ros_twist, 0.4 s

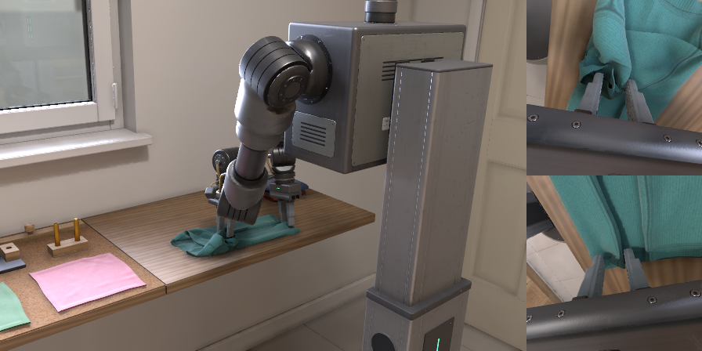R 478 -169 30, -21 3 -98, 97 -15 -21, 28. L 504 51 45, -1 7 -100, 99 11 0, 31. Base. Camera -706 937 697, 73 -61 -31, -64 -77 3

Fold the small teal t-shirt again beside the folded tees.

right_twist: {linear: {x: 0.007, y: -0.001, z: 0.003}, angular: {x: -0.03, y: -0.23, z: 0.01}}
right_gripper: {position: 0.032}
left_twist: {linear: {x: 0.007, y: 0.002, z: 0.008}, angular: {x: -0.02, y: -0.15, z: 0.00}}
left_gripper: {position: 0.036}
cmd_vel: {linear: {x: 0.000, y: 0.000}, angular: {z: 0.000}}
